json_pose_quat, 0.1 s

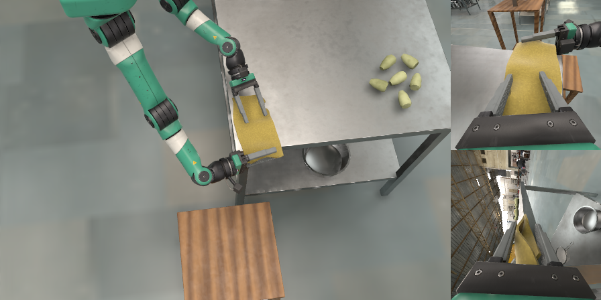R 428 -452 822, 96 24 -11, -10 -3 -99, 39. L 394 -317 840, 26 -83 -50, -95 -30 0, 58. Base. Camera 196 -1057 2316, 5 39 -92, 99 -12 1
{"right": {"position": [0.428, -0.452, 0.822], "rotation": [0.526, -0.588, 0.456, -0.411], "gripper": 0.039}, "left": {"position": [0.394, -0.317, 0.840], "rotation": [0.298, 0.697, -0.512, 0.404], "gripper": 0.058}, "base": [0.000, 0.000, 0.000]}

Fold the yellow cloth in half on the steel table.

{"right": {"position": [0.428, -0.452, 0.823], "rotation": [0.526, -0.588, 0.457, -0.411], "gripper": 0.038}, "left": {"position": [0.392, -0.316, 0.837], "rotation": [0.297, 0.698, -0.514, 0.401]}}
